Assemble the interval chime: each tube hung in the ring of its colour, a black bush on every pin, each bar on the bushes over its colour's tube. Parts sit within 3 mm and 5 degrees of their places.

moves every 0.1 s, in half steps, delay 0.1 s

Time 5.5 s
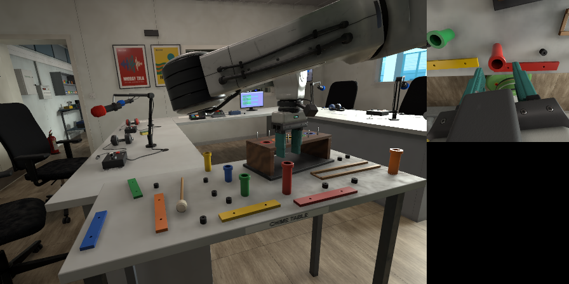C515 R555556400500600500590500544050e494501345

R498532500500500500460
R500524498500500500460e501508496
R500516500500500500460e500502498
R500508500500500500460
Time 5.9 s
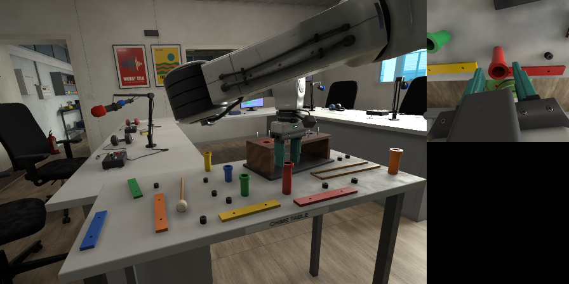C515 R555561400500600500590500544049e494503344

R502502500500500500461
hold
hold
R500500500
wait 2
R500480502
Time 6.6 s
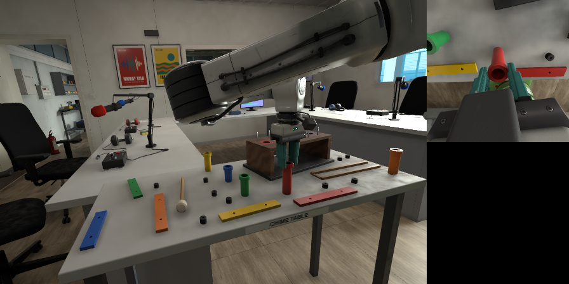C515 R555562400500600500590500544035e494503344

R501458504
R500432510
R497414519
R496408533e498444535
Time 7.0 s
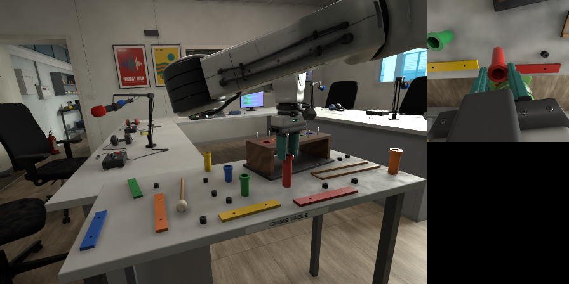C515 R555552402500600500590500544035e493496348

R496410545e504440544
R494416558e509446547
R492424569e511450547
R492434579e518454554
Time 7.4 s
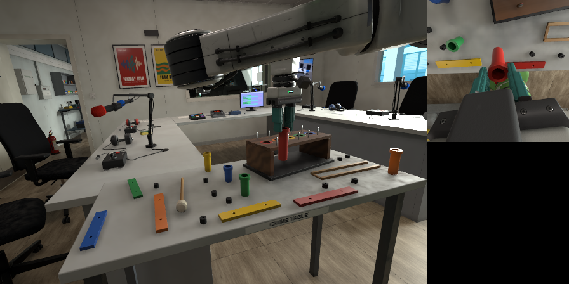C515 R554535411500600500590500544035e494487355

R493442585e520442553
R492450589e526432552
R490460591e530452553
R492482589e532482553
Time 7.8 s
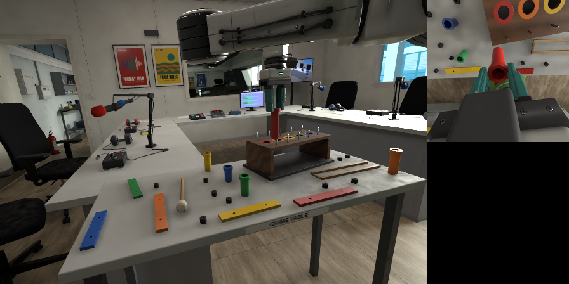C515 R552522429500600499590500544035e499474367

R492506581e531500549
R494532558e523514534
R496548533e511526518
R499546514e503526506
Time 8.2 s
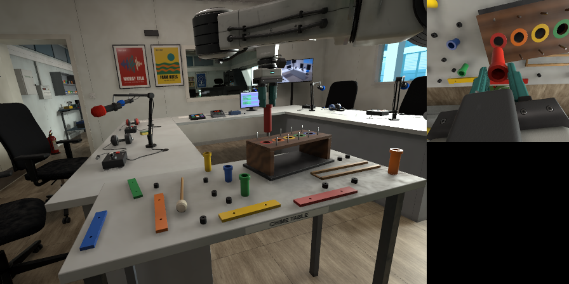C515 R550523446500600499590500544035e506475378

R499532504e500514500
R500514502e500506500
hold
hold
